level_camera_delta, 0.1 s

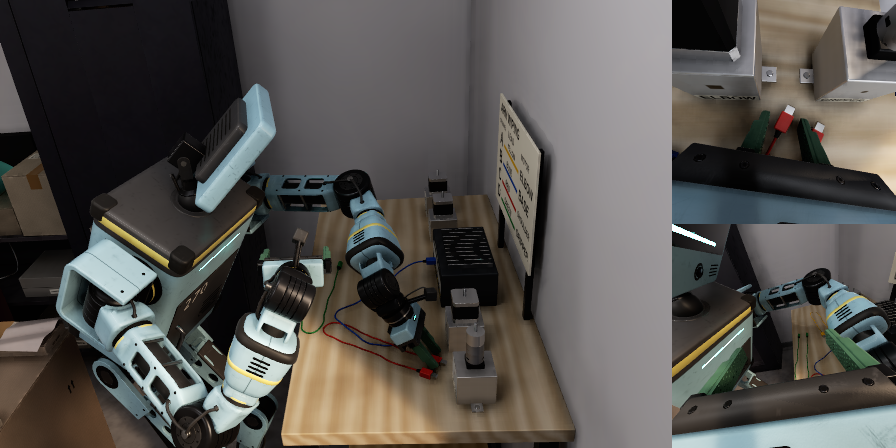R -134 626 1037, -3 19 98, 100 5 2, 110. L 142 921 1038, 54 83 -15, -26 0 -97, 40. Base. Camera 938, -4 48 88, 100 8 0

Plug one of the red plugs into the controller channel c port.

L500500500500500500460 B500500500
